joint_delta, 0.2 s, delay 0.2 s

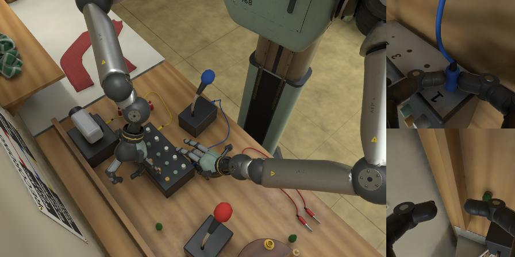R joints 61 40 -89 101 -42 -43 -39, 593 -119 154, 53 15 -83, -83 28 -48, 27, tips 0 -23 129, 23 102 129, 0 21 131, -23 103 129. L joints 58 33 -120 97 -3 -5 40, 381 -31 41, 8 -71 -70, 12 70 -71, 10, tips 0 16 129, 23 -78 145, 0 -12 132, -23 -77 145. Torso joints 883. Base. Camera 737 265 1004, -41 -34 -85, -63 78 -1

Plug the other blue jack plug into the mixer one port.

R502501502504494499505501t500500500i500500500m500500500r500501499 L500500500498500501500515t500508500i500489494m500490499r500489494 B500500500
